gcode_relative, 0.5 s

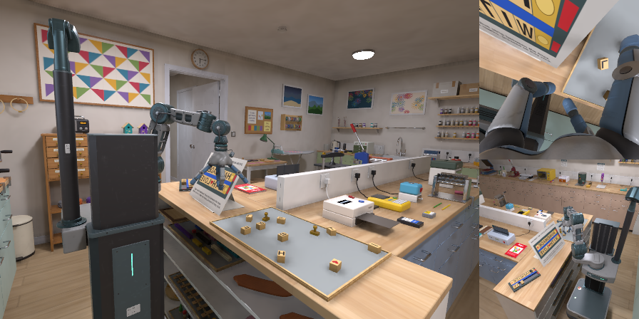R -173 -395 159, 1 1 -100, -92 38 0, 26, tips 0 -22 158, 124 0 138, 0 23 157, -124 0 138. Base. Camera -1078 182 417, 79 -60 -13, -60 -80 3

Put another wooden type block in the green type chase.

G91 G1 X-77.7 Y-42.1 Z-37.8 A-0.2 B0.0 C36.8 S26.3
